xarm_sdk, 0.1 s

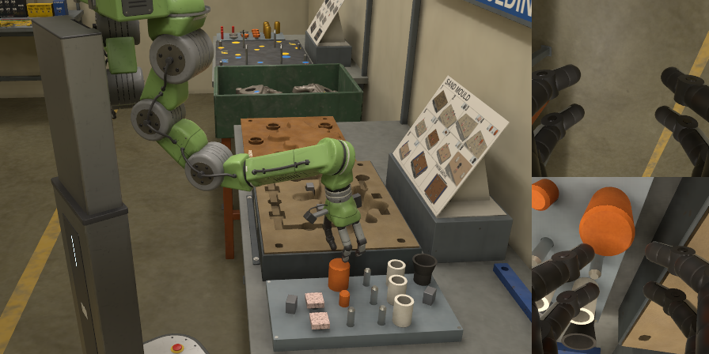R 341 -490 131, 18 -4 -98, 19 98 0, 39, tips 18 -28 147, 18 27 147, -18 27 146, -18 -27 146. L 201 560 196, 0 0 -100, -95 32 0, 63, tips 18 39 147, 18 -39 147, -18 -39 147, -18 39 146. Base. Camera -475 -1366 891, 50 75 -43, 83 -56 0
right.set_servo_cartesian([340.6, -489.9, 130.9, -179.8, 10.5, 168.9])
right.set_gripper_position(263)
right.move_thumb(18.5, -27.5, 146.7)
right.move_index(18.4, 27.5, 146.8)
right.move_middle(-18.4, 27.4, 146.5)
right.move_ring(-18.4, -26.9, 146.3)
left.set_servo_cartesian([201.4, 560.0, 195.8, -180.0, 0.2, -108.6])
left.set_gripper_position(422)
left.move_thumb(18.4, 39.4, 146.6)
left.move_index(18.4, -39.3, 146.5)
left.move_middle(-18.4, -39.3, 146.5)
left.move_ring(-18.4, 39.3, 146.5)
base.move(0.0, 0.0, 0.0)

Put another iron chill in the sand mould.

right.set_servo_cartesian([308.3, -503.4, 129.8, -179.8, 11.5, 160.0])
right.set_gripper_position(265)
right.move_thumb(18.5, -27.8, 146.4)
right.move_index(18.4, 27.7, 146.9)
right.move_middle(-18.4, 27.1, 146.5)
right.move_ring(-18.4, -26.6, 146.2)
left.move_thumb(18.4, 38.8, 146.6)
left.move_index(18.4, -39.6, 146.5)
left.move_middle(-18.4, -39.2, 146.6)
left.move_ring(-18.4, 39.2, 146.6)
base.move(-0.1, 0.0, 0.0)
